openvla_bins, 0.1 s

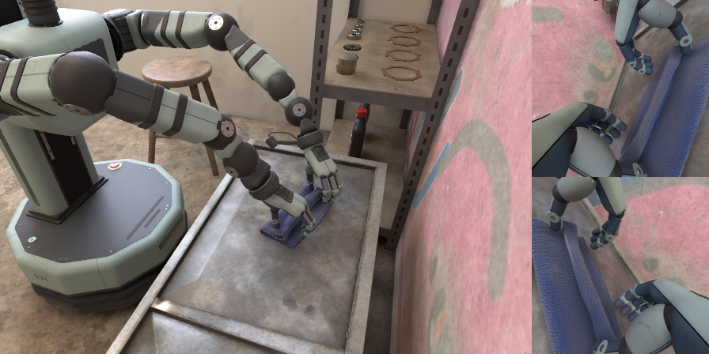R 54 107 787, 3 79 61, 98 9 -16, 46, tips 12 10 105, 18 69 105, 3 69 105, -11 69 102. L 129 39 872, 6 83 56, -52 -45 73, 46, tips 12 -10 105, 18 -68 105, 3 -69 105, -11 -69 102. Camera 600, 0 -79 -62

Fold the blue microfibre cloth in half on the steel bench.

132 132 123 128 133 127 148 128 128 128 128 128 128 128 128 128 128 128 128 135 128 126 119 129 121 145 128 128 128 128 128 128 128 128 128 128 128 128
